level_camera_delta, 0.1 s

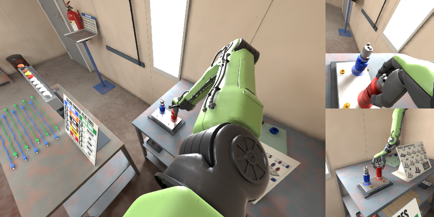R 79 654 529, -10 100 1, -9 -2 100, 40, tips 15 18 124, 24 73 125, 7 74 125, -11 43 56. Base. Head -52 50. Camera 1628, 0 77 64, 100 0 0

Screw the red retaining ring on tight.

R500500499500500500505t500497500i500502500m500503500r500500500 B500500500
